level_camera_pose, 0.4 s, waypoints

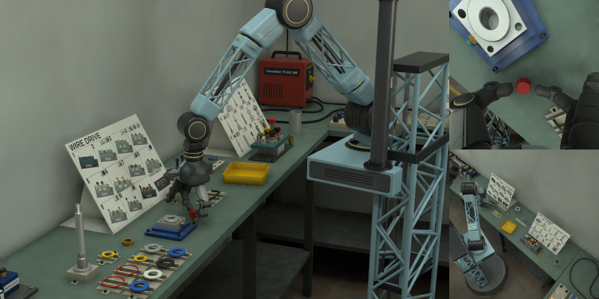R -100 785 1958, -1 100 0, -51 -1 86, 38, tips 0 -32 158, 30 122 159, 0 29 160, -30 125 157. Base. Camera 809, 0 28 96, 100 1 0
R475696739499600500449499586038t500500500i500500500m500500500r500500500 B500500500

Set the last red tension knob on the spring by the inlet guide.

R475696739499600500449499586024t500507500i500502498m500492500r500499501
